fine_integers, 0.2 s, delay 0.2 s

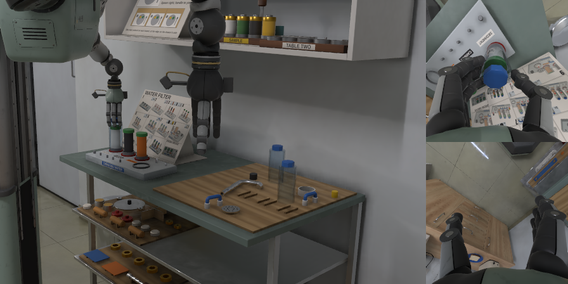R 468 -300 363, 0 0 -100, 0 100 0, 126, tips 0 -75 145, 23 74 147, 0 74 147, -23 74 147. L 8 819 163, 1 1 -100, -12 99 1, 53, tips 0 34 145, 23 -30 146, 0 -37 147, -23 -29 146. Base. Camera 535 -1371 614, -4 97 -23, 100 5 2
46756,-29982,36285,-8,-31391,46,12610,0,-7532,14508,2303,7367,14673,0,7367,14672,-2303,7367,14672,825,81854,16289,-1813,31281,139,5309,0,3361,14464,2303,-2955,14616,0,-3719,14715,-2303,-2899,14640,0,0,0

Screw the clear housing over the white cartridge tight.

46731,-30009,36287,-9,-31396,33,12610,0,-7528,14510,2303,7360,14675,0,7360,14675,-2303,7360,14675,857,81890,16374,1152,31245,172,3827,0,1270,13919,2303,-2136,14451,0,-2016,14451,-2303,-2132,14470,12,-2,1
